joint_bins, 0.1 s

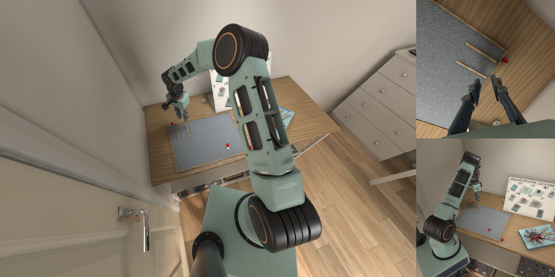R joints -26 55 28 81 -34 48 -101, 474 412 93, 8 3 -100, 23 97 5, 30. Torso joints 430. Base. Camera -14 150 730, 50 11 -86, 22 -98 0

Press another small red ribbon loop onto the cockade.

124 139 135 112 120 137 95 55 128 128 128 128
